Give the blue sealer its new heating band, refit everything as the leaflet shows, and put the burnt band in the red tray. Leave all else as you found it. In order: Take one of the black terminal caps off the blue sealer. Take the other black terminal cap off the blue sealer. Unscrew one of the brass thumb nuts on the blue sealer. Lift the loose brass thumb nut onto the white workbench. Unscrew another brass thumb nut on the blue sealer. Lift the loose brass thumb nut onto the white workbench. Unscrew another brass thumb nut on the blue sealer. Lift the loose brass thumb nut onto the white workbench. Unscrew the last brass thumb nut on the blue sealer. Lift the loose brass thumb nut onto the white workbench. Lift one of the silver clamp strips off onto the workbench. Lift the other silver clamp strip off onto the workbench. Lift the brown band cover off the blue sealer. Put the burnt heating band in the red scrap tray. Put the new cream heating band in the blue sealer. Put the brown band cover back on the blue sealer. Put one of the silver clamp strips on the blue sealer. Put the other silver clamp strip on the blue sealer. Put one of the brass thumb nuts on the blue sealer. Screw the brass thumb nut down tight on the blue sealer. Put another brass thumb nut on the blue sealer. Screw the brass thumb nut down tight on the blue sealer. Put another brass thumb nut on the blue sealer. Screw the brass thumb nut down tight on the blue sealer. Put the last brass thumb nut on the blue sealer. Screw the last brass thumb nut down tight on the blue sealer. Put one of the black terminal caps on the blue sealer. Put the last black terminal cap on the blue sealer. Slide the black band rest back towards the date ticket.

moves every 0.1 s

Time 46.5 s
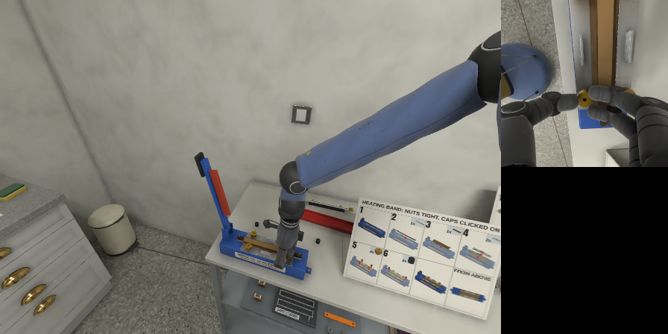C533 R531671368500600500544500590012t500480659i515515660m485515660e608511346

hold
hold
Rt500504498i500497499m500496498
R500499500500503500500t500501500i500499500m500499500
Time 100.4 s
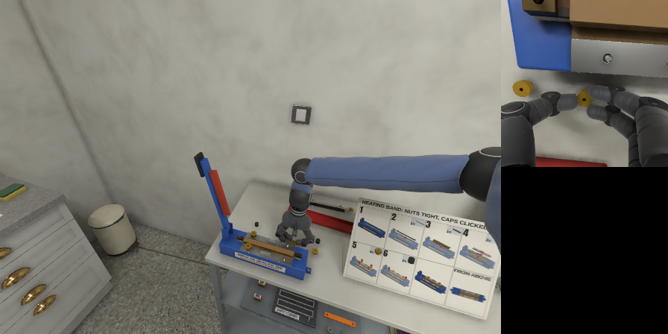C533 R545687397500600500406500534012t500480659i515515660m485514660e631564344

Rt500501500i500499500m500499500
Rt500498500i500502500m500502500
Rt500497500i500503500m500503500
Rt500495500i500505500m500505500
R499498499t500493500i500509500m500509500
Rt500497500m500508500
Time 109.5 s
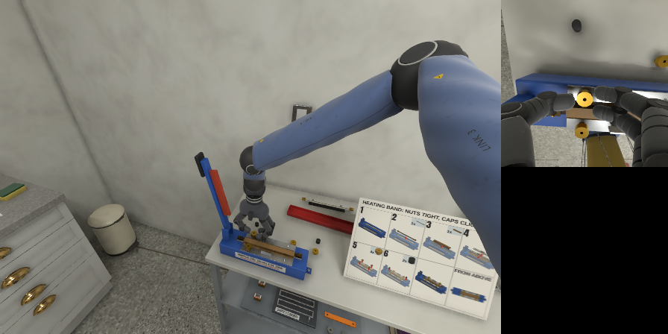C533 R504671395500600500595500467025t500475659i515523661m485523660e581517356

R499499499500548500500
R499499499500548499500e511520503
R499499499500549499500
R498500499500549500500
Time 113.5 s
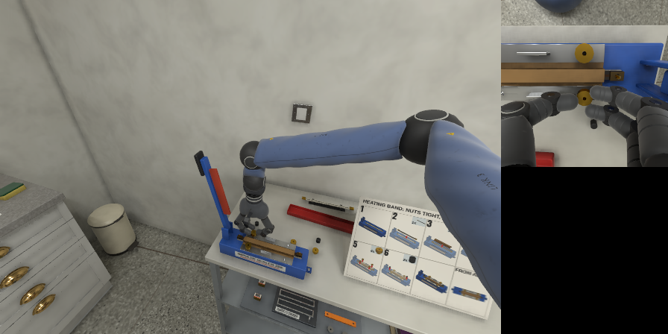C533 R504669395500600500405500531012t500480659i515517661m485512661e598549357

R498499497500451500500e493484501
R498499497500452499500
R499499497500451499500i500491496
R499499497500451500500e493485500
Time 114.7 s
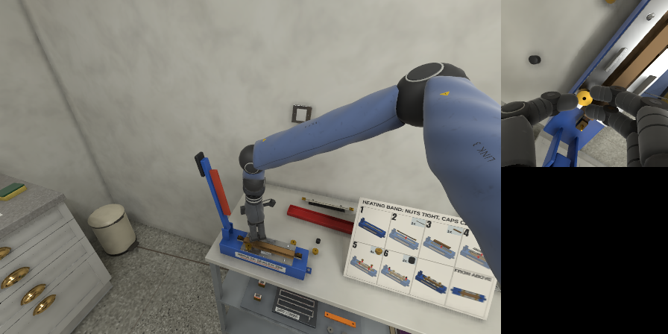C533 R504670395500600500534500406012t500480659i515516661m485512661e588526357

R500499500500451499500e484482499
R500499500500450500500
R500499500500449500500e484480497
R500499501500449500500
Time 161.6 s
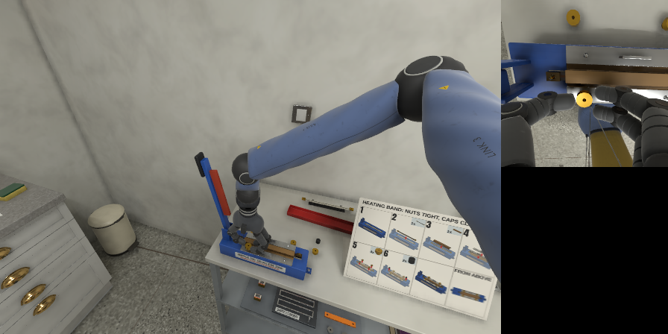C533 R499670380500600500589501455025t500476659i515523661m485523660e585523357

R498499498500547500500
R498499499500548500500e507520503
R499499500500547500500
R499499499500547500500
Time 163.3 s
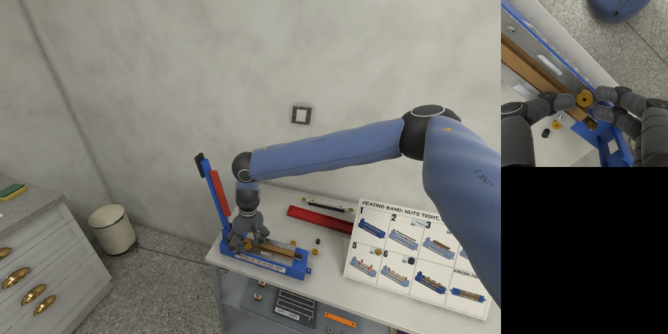C533 R499671380500600500406500465025t500476659i515523661m485523660e596546358

hold
hold
Rt500503500i500495500m500495500
Rt500498500i500495500m500495500
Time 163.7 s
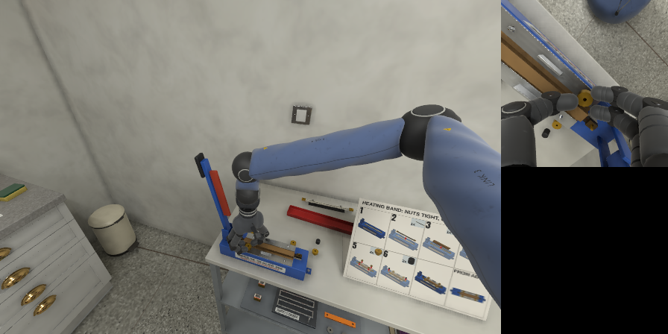C533 R499671380500600500406500465015t500480659i515517660m485518660e596546358

Ri500495500m500495500
Ri500499500m500495500
Rt500501500m500500499
Rt500504499i500498499m500499499
Rt500507497i500496498m500497498
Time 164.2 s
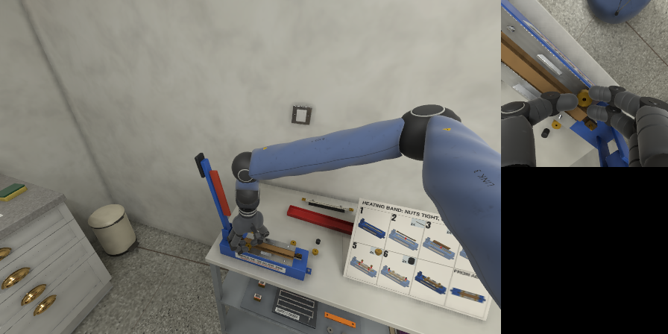C533 R499671380500600500407500465013t500480659i515515660m485515660e596546358

Rt500507496i500494497m500495497
Rt500506497i500495497m500495498
R499499499500491500500t500507497i500493497m500494498
R499499499500472500500e494490500
R499499499500458499500m500494497
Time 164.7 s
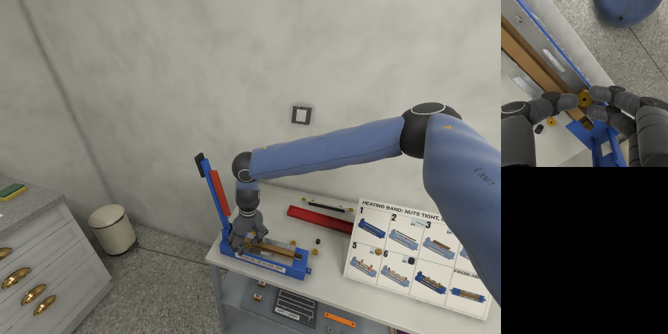C533 R498670380500600500415500447012t500480659i515515660m485514660e595543358

R499499499500453499500t500508496
R499499499500453500500e496485499
R499499499500453500500
R499499499500453500500
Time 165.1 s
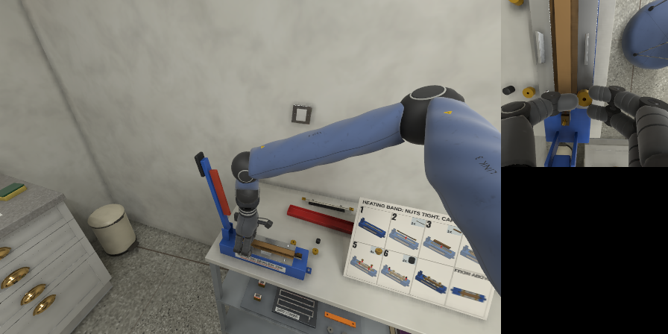C533 R498670380500600500472500404012t500480659i515515661m485514660e592535358

R499499500500453500500e493484499
R499499500500452500500
R499499500500451499500
R499499500500451499500e488484499
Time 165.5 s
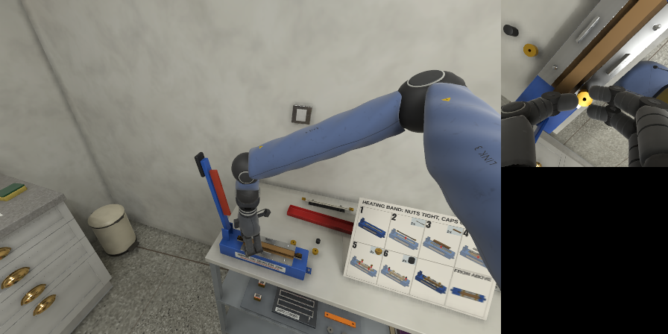C533 R498670380500600500545500411012t500480659i515515661m485514660e588528358

R499499500500451500500
R499499500500451500500e489483498
R499499500500451500500
R499499500500451499500
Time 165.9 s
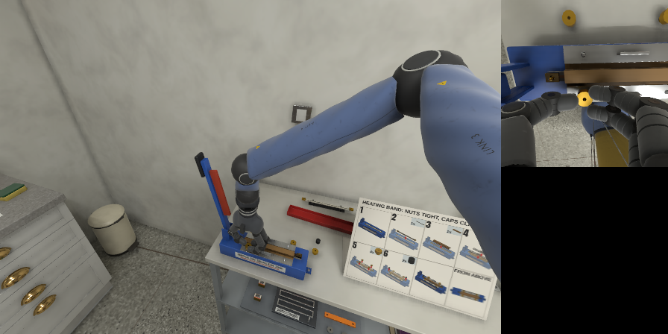C533 R498670380500600500594500467012t500480659i515515661m485515660e583520357

R499499500500451499500e485482497
R499499500500451500500
R499499500500451500500
R499499500500452500500e483482496
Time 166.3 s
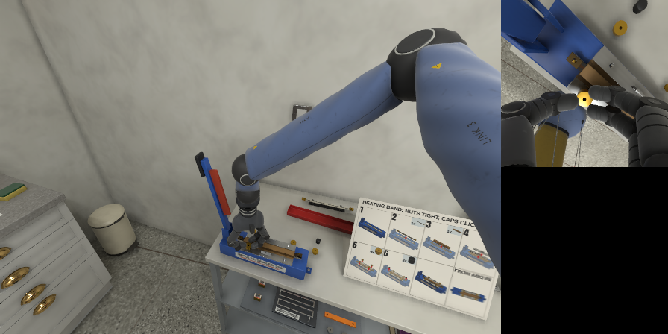C533 R499670380500600500591500541012t500480659i515515661m485515660e577512355

R499499499500451499500
R499499500500451499500
R499499500500460500500
R500497500500480500500
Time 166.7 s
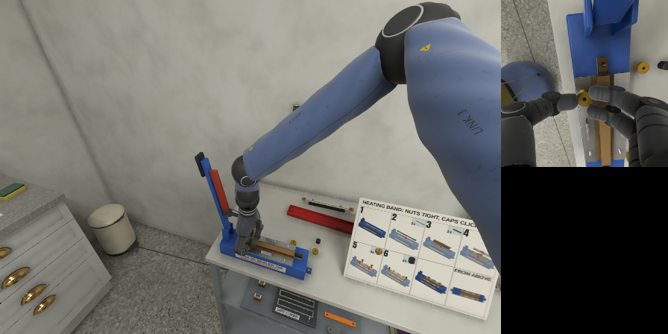C533 R499670380500600500543500590012t500480659i515515661m485515660e569504353

R499495500
R499494500
R499492499
R499490499
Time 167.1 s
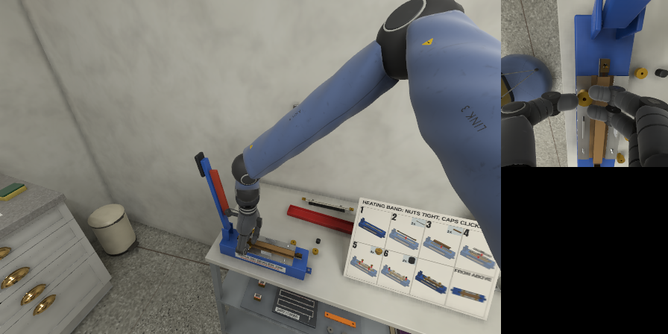C533 R499668380500600500539500592012t500480659i515515661m485515660e569502352

R499492499
hold
hold
hold
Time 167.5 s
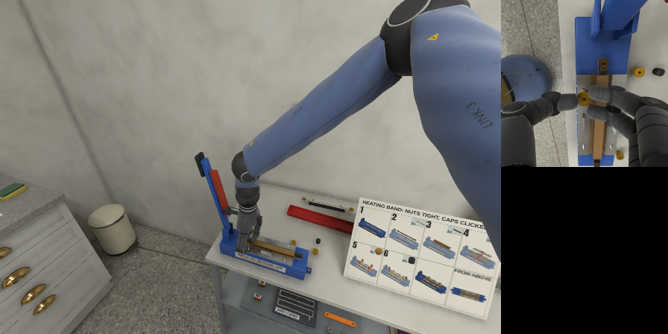C533 R499666380500600500540500592012t500480659i515515661m485515660e569501351

R501495501500515500500
R503491504500532500500e530521506
R508491508500542500500e537528507
R512495512500549500500e530524505
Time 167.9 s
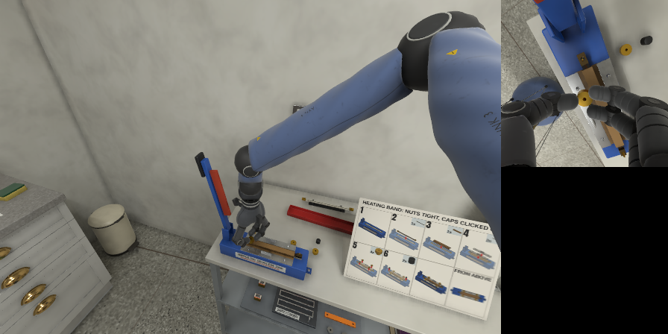C533 R502663383500600500580500561012t500480659i515515661m485514660e579507353

R513497514500553500500e525521503
R514498515500554500500e525521502
R515499516501554500500e523522502
R516499517501555499500
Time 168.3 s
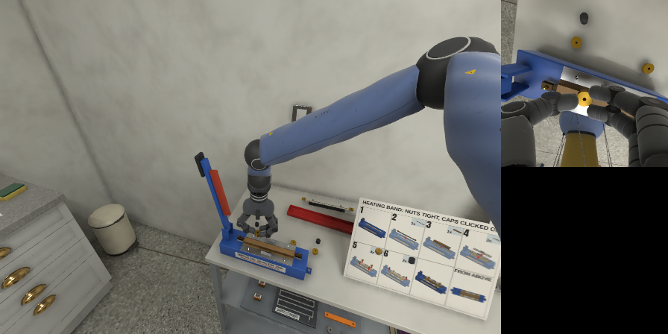C533 R508663390500600500598500481012t500480659i515515661m485514660e591516353

R516499517500554499500
R516499517500554500500
R515499517501554500500e519522500
R515500516501554499500e515520500
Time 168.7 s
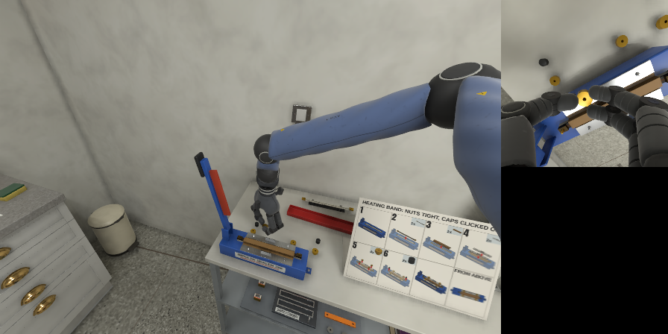C533 R516663399499600500551500414012t500480659i515515661m485514660e600526353

R513501514500553499500e512522501
R511504512500552500500e511522501
R508506510501549500500e506515501
R506509506501544499500e505515501
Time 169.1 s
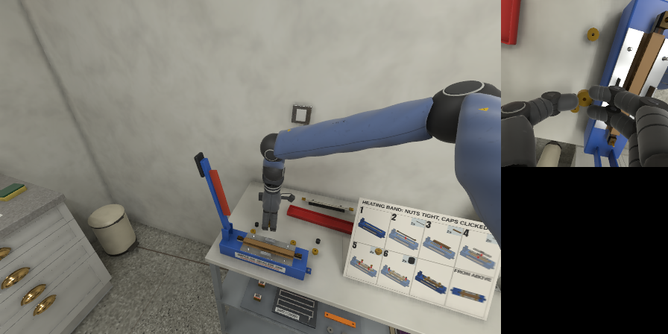C533 R521666404500600500475500403012t500480659i515515661m485514660e605533353

R504511504500543499500e505523502
R502515502500546500500e506529502
R500518501501548500500e505531502
R499520499501549500500e503532502
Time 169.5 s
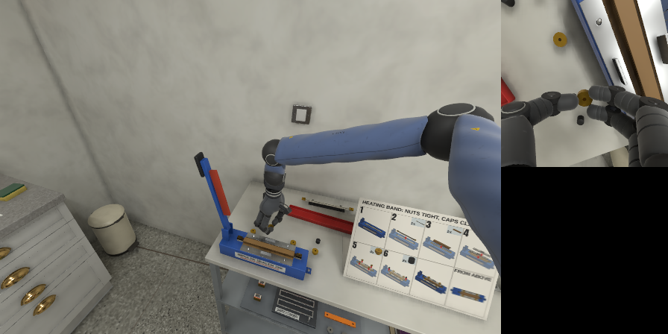C533 R522673405500600500418500443012t500480659i515515661m485514660e607544354

R499521499501550500500e504532501
R500521499500550500500e503533502
R499521499500550500500e502533500
R499519499501541500500
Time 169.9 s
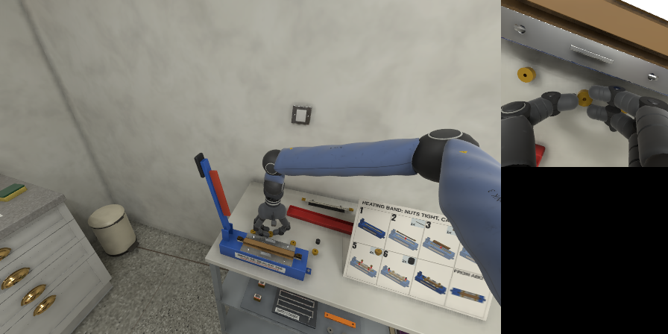C533 R522684405500600500401500516012t500480659i515515661m485514660e609558354

R499516499501527500500
R499509499500514500500
R498503499500505500500
R498500499
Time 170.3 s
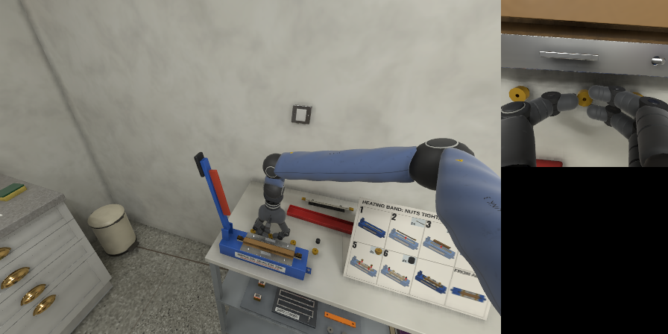C533 R522687405500600500406500535012t500480659i515515661m485514660e609564354

hold
Rt500507496
Rt500503498i500497498m500498499
Rt500499500i500501500m500501500
Rt500498500i500502500m500502500
Rt500497500i500504500m500504500
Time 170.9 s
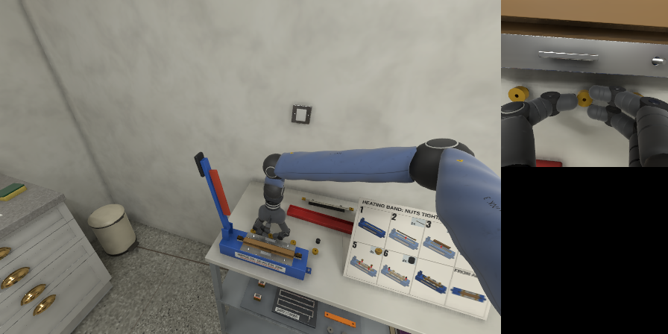C533 R522687405500600500406500534014t500479659i515516660m485515660e609564354

Rt500495500i500505500m500505500
R499498499t500493500i500509500m500508500
Rt500497500i500507500m500507500
hold
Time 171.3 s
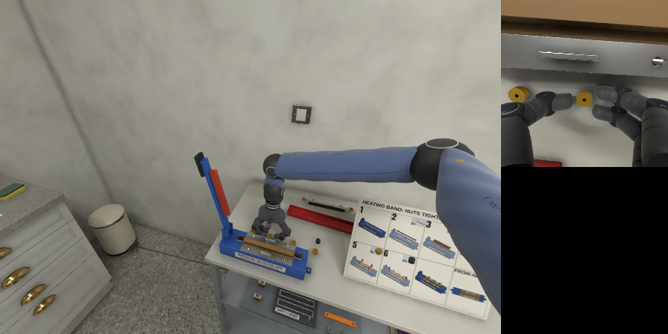C533 R522687405500600500406500534028t500473659i515524660m485523660e609564354

hold
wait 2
R499498499
R499491499500495499500e495487503
R499480499500488499500e494470503
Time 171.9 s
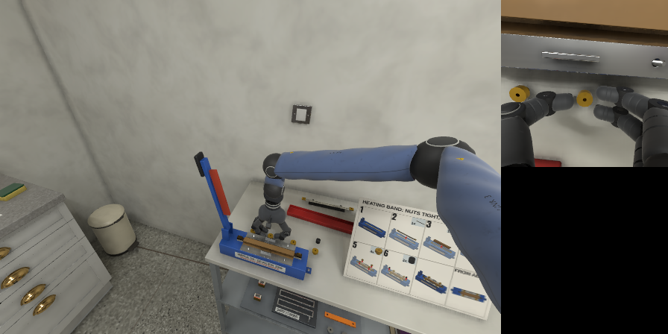C533 R522685405500600500405500531029t500474659i515525660m485524660e608560354

R499466500500475500500e495459501
R499456500500461500500e497455499
R499456494500453500500e498458497
R498461487499450500500e500460495
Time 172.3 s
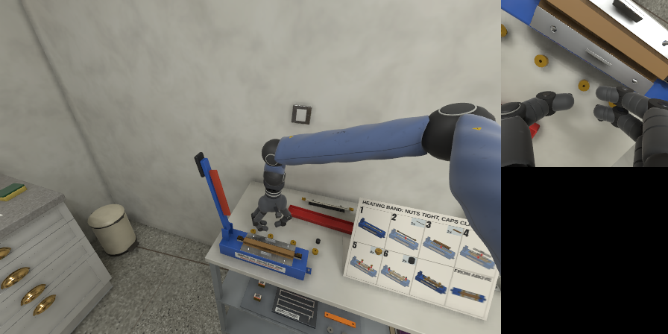C533 R522669404500600501403500477029t500474659i515525660m485525660e608542354

R496474474499449500500
R495490461499449499500
R495507464499454499500
R496519479499462500500e500511502
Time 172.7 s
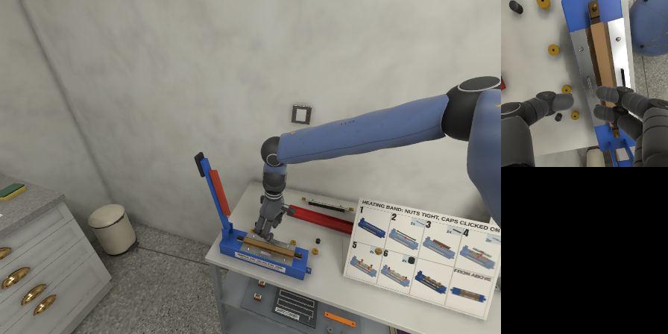C533 R520664391500600501446501416029t500474659i515525660m485525660e609531352

R498522492499476500500
R499516498500490500500
R499507499
R499502498
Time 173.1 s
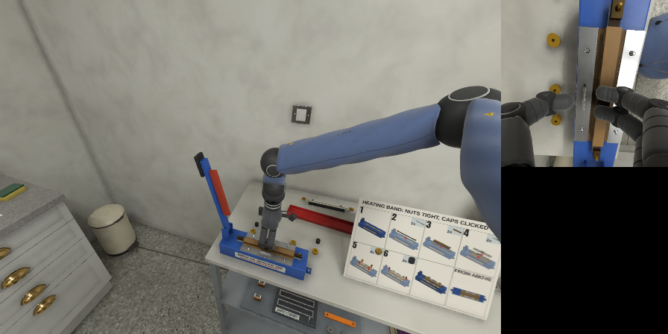C533 R520672388500600500466500406029t500474659i515525660m485525660e609536352

hold
hold
Rt500504500i500498500m500498500
Rt500507500i500494500m500495500
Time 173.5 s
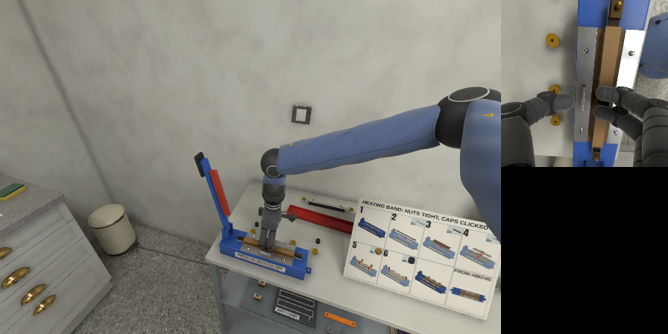C533 R520672389500600500466500406026t500476659i515524660m485524660e609536353

hold
Ri500494500m500495500
Rt500502500i500494500m500495500
Rt500502500i500494500m500495500
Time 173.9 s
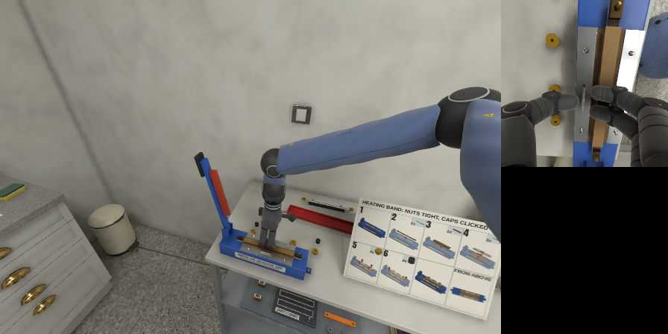C533 R520672389500600500466500406014t500481659i515517661m485518660e609536353

Rt500503500i500494500m500495500
Rt500504500i500494500m500495500
Rt500504500i500494500m500495500
Rt500504499i500494499m500495500
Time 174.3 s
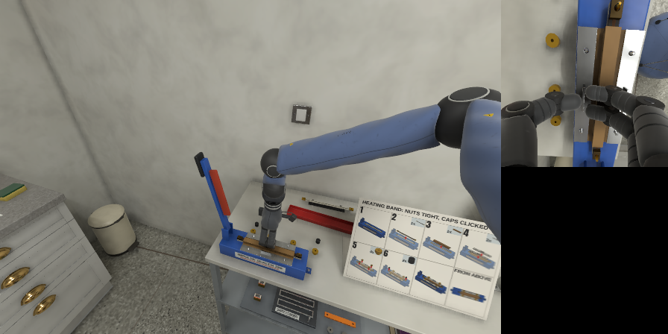C533 R520672389500600500466500406003t500485659i515510661m485512660e609536353

Rt500504499m500495500
Rt500504500m500495500
Rt500504500i500501500m500497500
Rt500500499i500499500m500500499
R499499499t500503497i500496498m500498498
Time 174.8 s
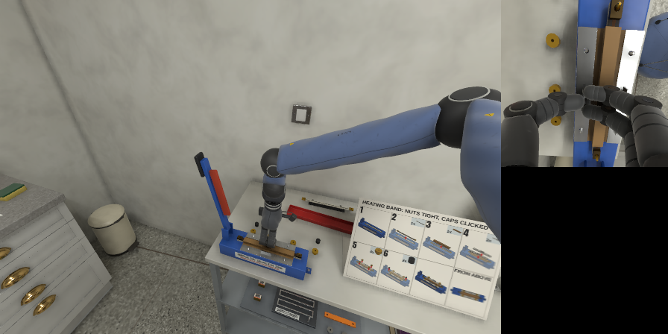C533 R520672389500600500466500406000t500488659i515508660m485508660e609536353

Rt500505496i500494497m500495497
R499498499t500507495i500493496m500494497
R499497499t500508495
Ri500493496
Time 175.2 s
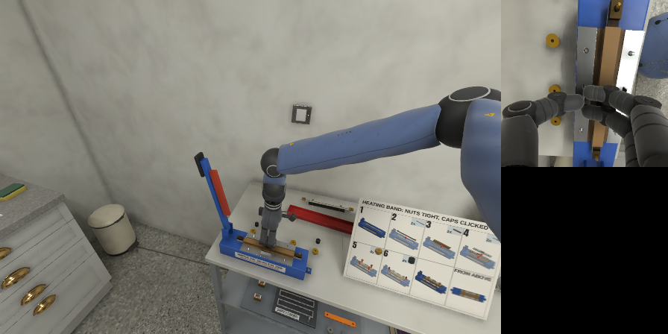C533 R520671388500600500466500406000t500488658i515507660m485507660e609536352

R499496500
R499494500
R498491499
R498488499
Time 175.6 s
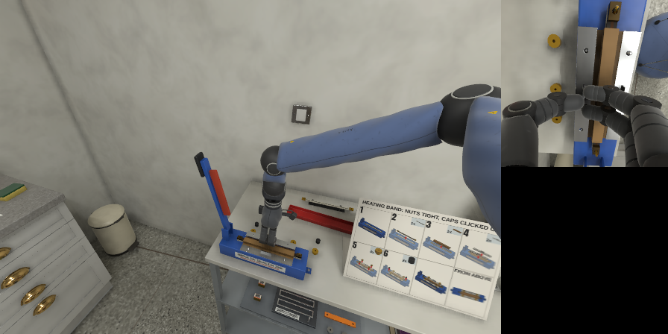C533 R520669388500600500466500406000t500488658i515507660m485507660e609535352

R499485501
R499483503
R498486517
R498492536e486498505
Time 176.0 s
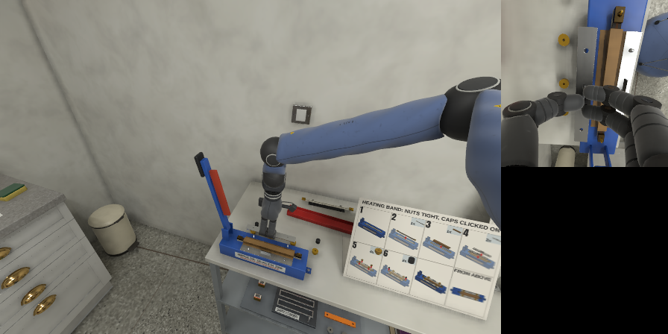C533 R520663395500600501466500406000t500488658i515507660m485507660e608531352

R498497549e479501508
R498498553500500500500e477505509
R498498554e474508510
R498498554e470510511
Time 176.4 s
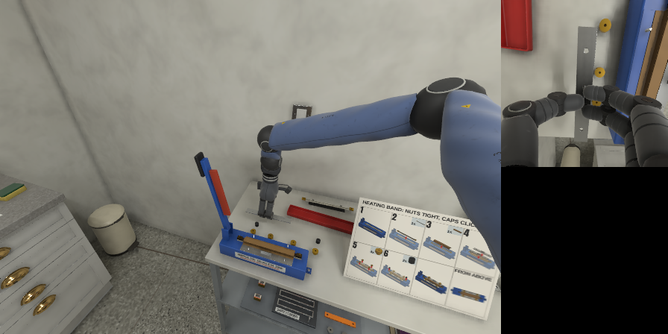C533 R520663415500600499466499406000t500488658i515507660m485507660e598532355

R499499553e467510511
R498501553e463512511
R498509551e461519511
R498521546
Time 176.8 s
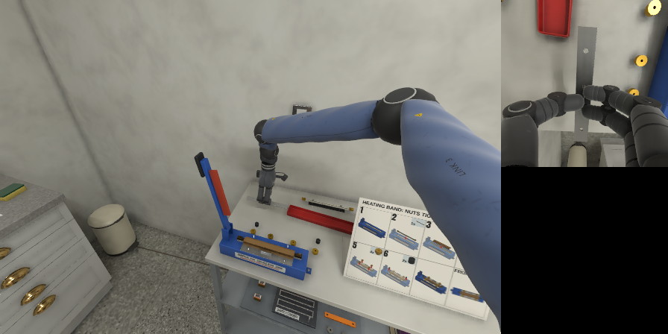C533 R519667442500600499466498406000t500488658i515507660m485507660e582538360

R498534530
R499544513
R500541503
R500529499
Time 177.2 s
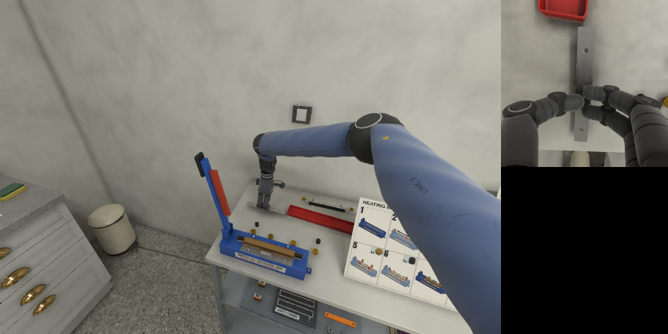C533 R520684448500600499466499406000t500488658i515507660m485507660e573552362

R499515498
R498505498
hold
hold
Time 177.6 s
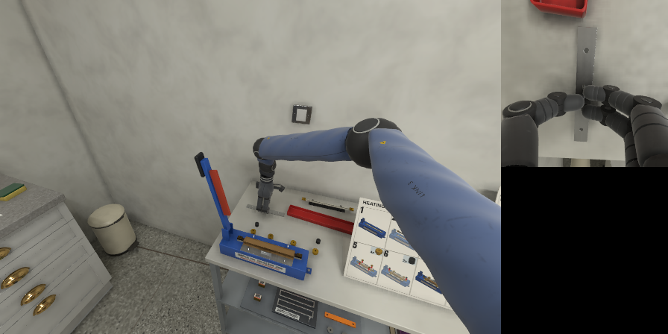C533 R519687448500600500466500406000t500488658i515507660m485507660e573555363

Ri500493497
Rt500503498i500497499m500498499
Rt500499500i500501500m500501500
Rt500498500i500502500m500502500
Rt500497500i500504500m500504500
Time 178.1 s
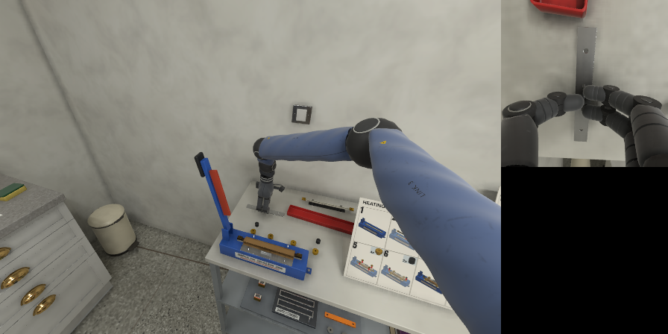C533 R519687448500600500466500406000t500487658i515508660m485508660e573555363

Rt500493500i500509500m500509500
Rt500495500i500509500
hold
Ri500503500
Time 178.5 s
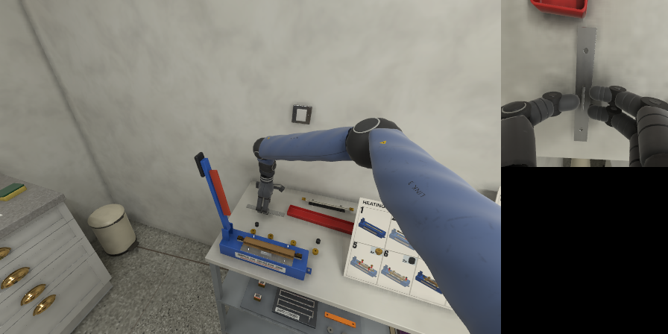C533 R519687448500600500466500406012t500481659i515517660m485516660e573555363

hold
Rm500501500
hold
R499498499
R499490499
R499480499
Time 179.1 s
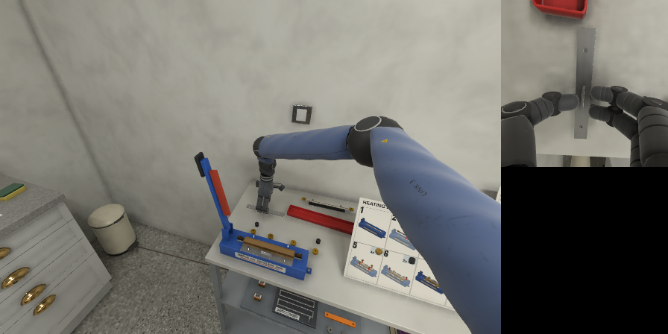C533 R519685448500600500466500406014t500481659i515517660m485517660e573554363

R500466499
R500454497e502473498
R499453486e510469496
R497462470e522471493
